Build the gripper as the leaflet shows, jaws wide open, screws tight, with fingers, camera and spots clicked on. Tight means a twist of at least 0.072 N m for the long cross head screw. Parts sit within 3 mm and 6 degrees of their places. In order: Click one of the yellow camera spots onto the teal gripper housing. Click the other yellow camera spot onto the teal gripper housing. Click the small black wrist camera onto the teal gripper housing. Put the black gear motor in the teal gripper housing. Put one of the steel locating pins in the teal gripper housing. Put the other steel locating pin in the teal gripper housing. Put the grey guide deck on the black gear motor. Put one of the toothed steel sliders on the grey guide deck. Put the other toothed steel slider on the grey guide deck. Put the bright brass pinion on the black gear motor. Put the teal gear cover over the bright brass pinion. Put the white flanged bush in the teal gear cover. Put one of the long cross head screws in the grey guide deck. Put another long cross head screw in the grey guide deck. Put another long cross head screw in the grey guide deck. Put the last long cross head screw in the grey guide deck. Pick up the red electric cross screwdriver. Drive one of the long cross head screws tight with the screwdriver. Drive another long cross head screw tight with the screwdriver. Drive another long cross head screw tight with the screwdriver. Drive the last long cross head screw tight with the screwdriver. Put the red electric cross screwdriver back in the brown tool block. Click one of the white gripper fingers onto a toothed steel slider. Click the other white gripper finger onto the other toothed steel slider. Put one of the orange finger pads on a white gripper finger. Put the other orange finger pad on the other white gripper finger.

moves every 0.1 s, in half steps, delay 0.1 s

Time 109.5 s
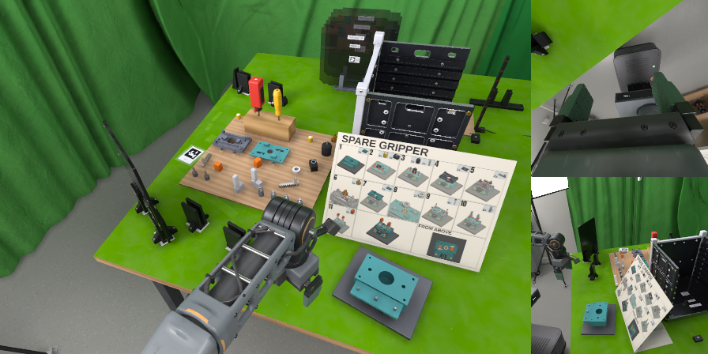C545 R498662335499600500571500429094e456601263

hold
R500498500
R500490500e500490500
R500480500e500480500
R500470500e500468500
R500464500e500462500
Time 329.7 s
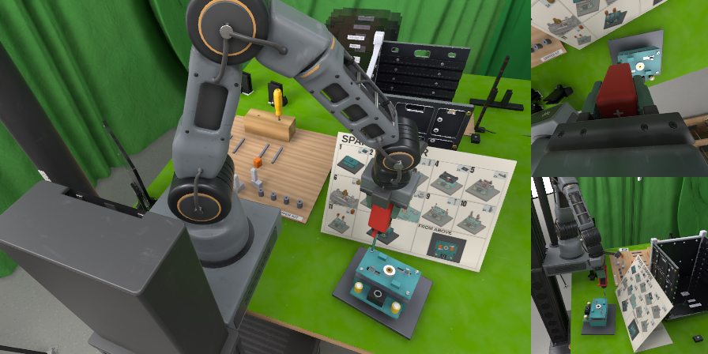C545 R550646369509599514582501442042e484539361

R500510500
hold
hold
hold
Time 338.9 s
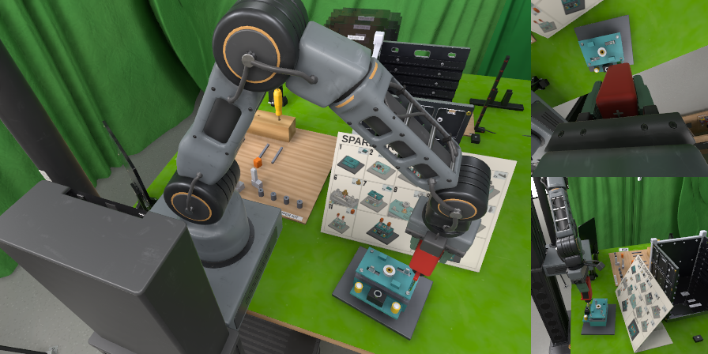C545 R564643340510598515581501442042e494543352

hold
hold
R498502501
R498506501
R500510500
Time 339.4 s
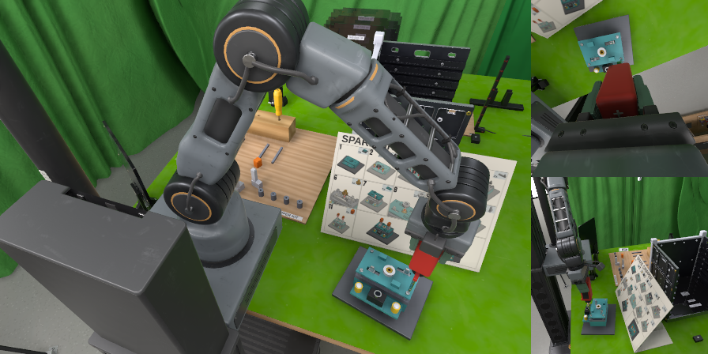C545 R564644341510598515581500442042e494543351

R500510500
R500510500
R500510500500500500500
R500512500
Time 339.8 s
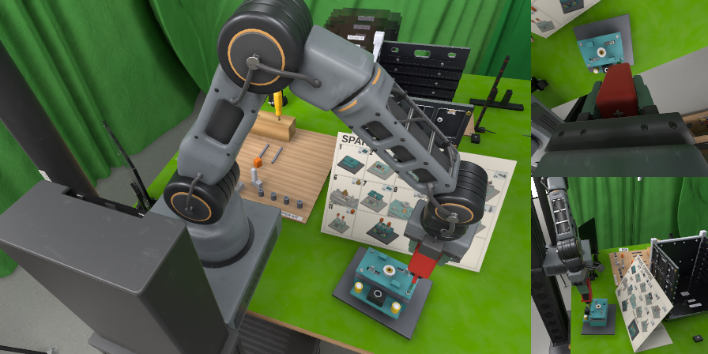C545 R564645340510598515581501442042e495544351

hold
hold
hold
R500514500
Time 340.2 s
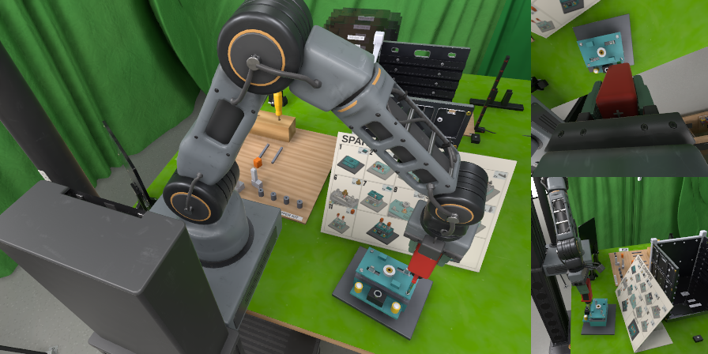C545 R564645340509598515581501442042e495544351

hold
hold
hold
hold
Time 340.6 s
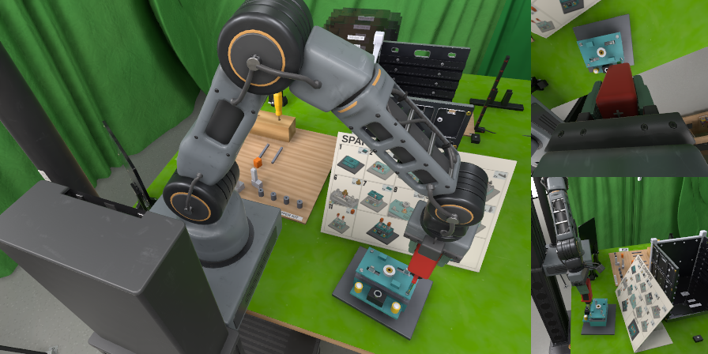C545 R564646340509598515581501442042e496544351

hold
hold
hold
R501512502
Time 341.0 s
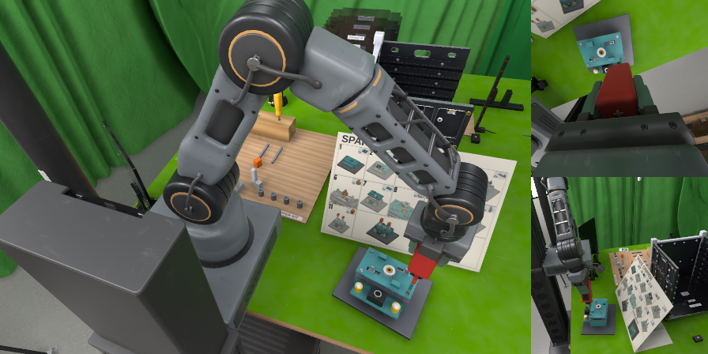C545 R564646340509598515581501442042e496544351

hold
hold
hold
hold
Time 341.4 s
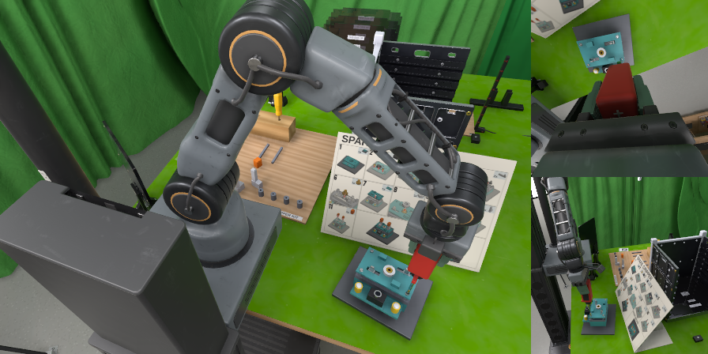C545 R564646340509598515581501442042e496544351

hold
hold
R500512500
hold
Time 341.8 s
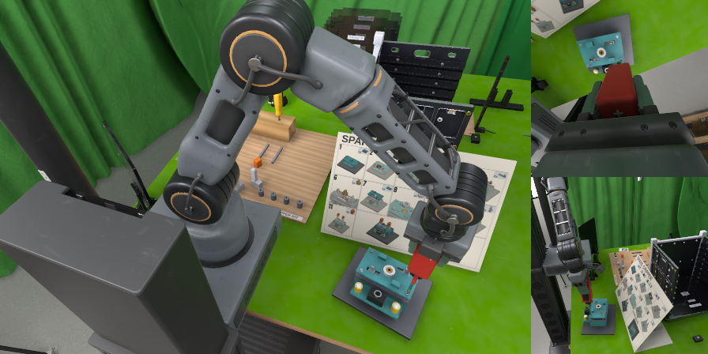C545 R564646340509598515581501442042e496544351

hold
hold
hold
hold
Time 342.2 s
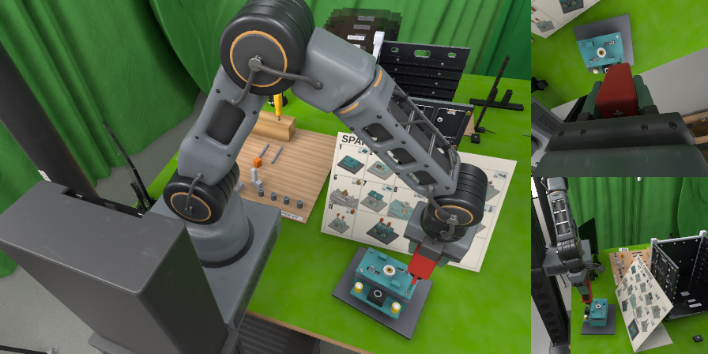C545 R564646340509598515581501442042e496544351

hold
hold
hold
hold
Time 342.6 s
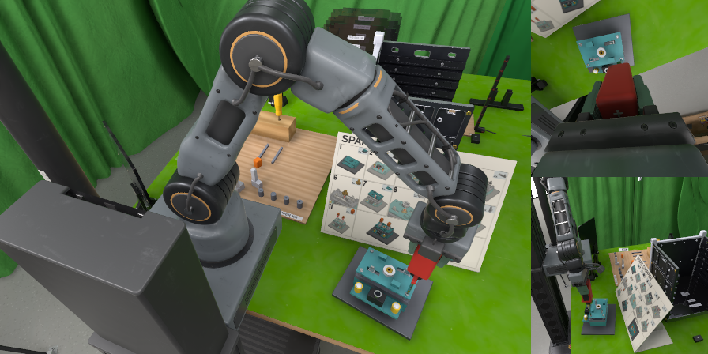C545 R564646340509598515582501442042e496544351

hold
hold
hold
R500512500
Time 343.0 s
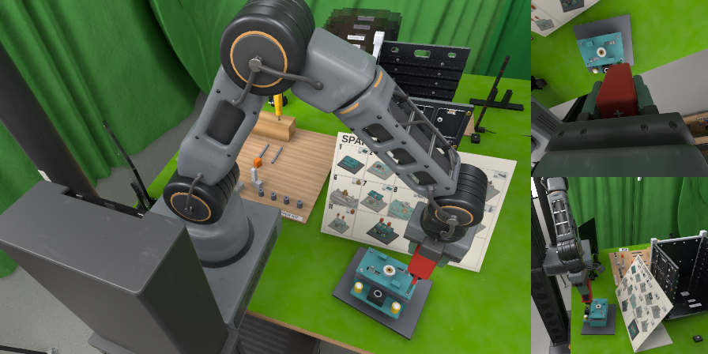C545 R564646340509598515583501444042e496544351

hold
hold
hold
hold
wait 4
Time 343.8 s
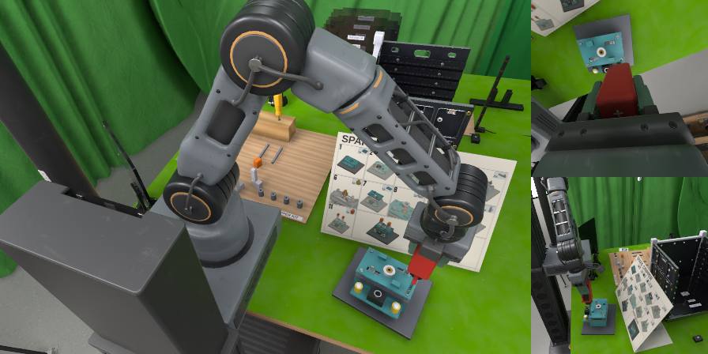C545 R564646340509598515582501443042e496544351

R501506502498502501500
R501500502498500501500
R500488500
R501474502
R507454511
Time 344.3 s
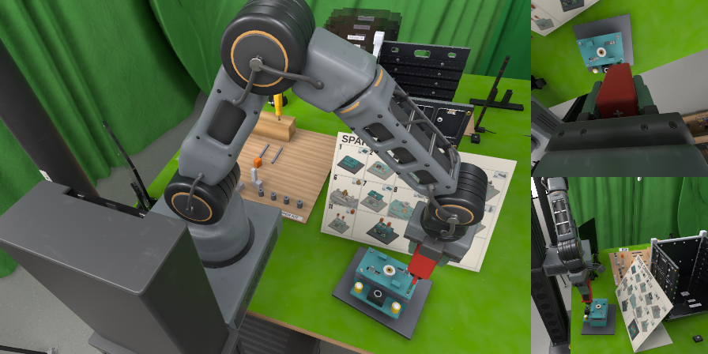C545 R564646341509599514583501444042e496544351

R514446523
R530468544500502500500
R540494556
R534518549502502499500
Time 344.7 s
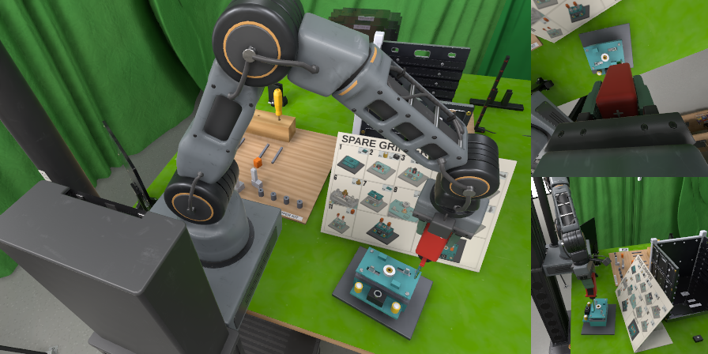C545 R569638347509599514582501443042e493543354

R523528533
R510526516
R503514505
R500506500
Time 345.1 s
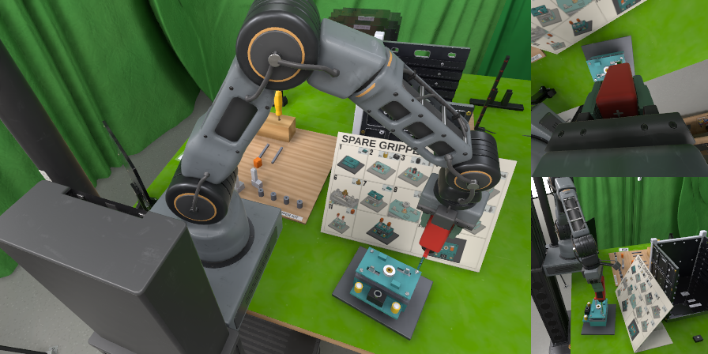C545 R573643353509599514582501442042e499545355

hold
R500498500
hold
R500498500
R500502500
R500506500
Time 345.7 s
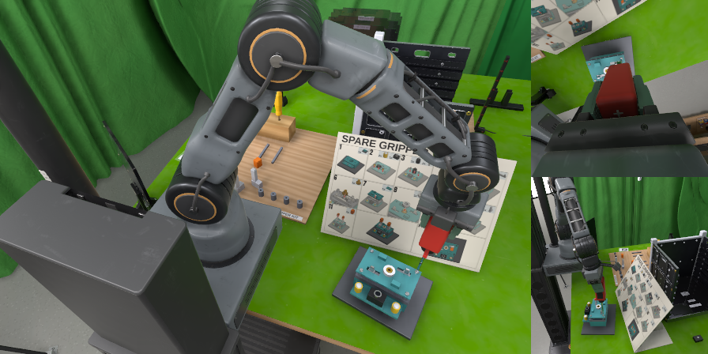C545 R573644353509598515582501442042e500546355

R500510500
R498510501
R498510501
R500512500
